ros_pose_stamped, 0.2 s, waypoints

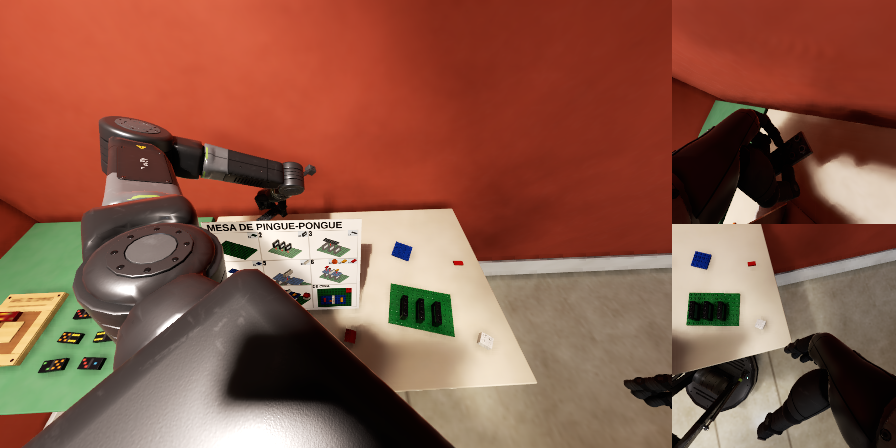R 332 -329 298, -57 29 -77, 81 8 -57, 96, tips 15 -12 123, 21 106 124, 4 106 125, -13 107 122, -28 104 102. L 306 538 134, -14 0 -99, 5 -100 -1, 16, tips 17 -25 107, 18 -67 108, 7 -45 63, -10 -43 56, -22 -42 51. Base. Head 40 52. Camera 48 49 722, 47 39 -79, 64 -77 0
right_pose: {position: {x: 0.3317, y: -0.3289, z: 0.2980}, orientation: {x: -0.671, y: -0.658, z: 0.107, w: 0.323}}
right_gripper: {position: 0.0960}
right_thumb: {thumb_x: 0.0149, thumb_y: -0.0120, thumb_z: 0.1231}
right_index: {index_x: 0.0211, index_y: 0.1057, index_z: 0.1242}
right_middle: {middle_x: 0.0040, middle_y: 0.1063, middle_z: 0.1253}
right_ring: {ring_x: -0.0125, ring_y: 0.1067, ring_z: 0.1216}
right_little: {little_x: -0.0282, little_y: 0.1044, little_z: 0.1022}
left_pose: {position: {x: 0.3058, y: 0.5384, z: 0.1337}, orientation: {x: -0.997, y: -0.025, z: 0.069, w: 0.001}}
left_gripper: {position: 0.0157}
left_thumb: {thumb_x: 0.0174, thumb_y: -0.0251, thumb_z: 0.1071}
left_index: {index_x: 0.0178, index_y: -0.0671, index_z: 0.1075}
left_middle: {middle_x: 0.0066, middle_y: -0.0446, middle_z: 0.0630}
left_ring: {ring_x: -0.0101, ring_y: -0.0431, ring_z: 0.0559}
left_little: {little_x: -0.0221, little_y: -0.0423, little_z: 0.0508}
base: {forward: 0.0000, left: 0.0000, turn_left: 0.000}
head: {pan: 0.697, tilt: 0.908}

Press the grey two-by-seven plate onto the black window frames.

right_pose: {position: {x: 0.3316, y: -0.3289, z: 0.2981}, orientation: {x: -0.671, y: -0.658, z: 0.107, w: 0.323}}
left_pose: {position: {x: 0.3295, y: 0.5113, z: 0.1448}, orientation: {x: -0.998, y: -0.013, z: 0.068, w: 0.002}}
left_gripper: {position: 0.0006}
left_thumb: {thumb_x: 0.0180, thumb_y: -0.0359, thumb_z: 0.1031}
left_index: {index_x: 0.0193, index_y: -0.0569, index_z: 0.1031}
left_middle: {middle_x: 0.0066, middle_y: -0.0446, middle_z: 0.0629}
left_ring: {ring_x: -0.0104, ring_y: -0.0425, ring_z: 0.0562}
left_little: {little_x: -0.0215, little_y: -0.0419, little_z: 0.0511}
base: {forward: -0.0001, left: 0.0001, turn_left: 0.000}
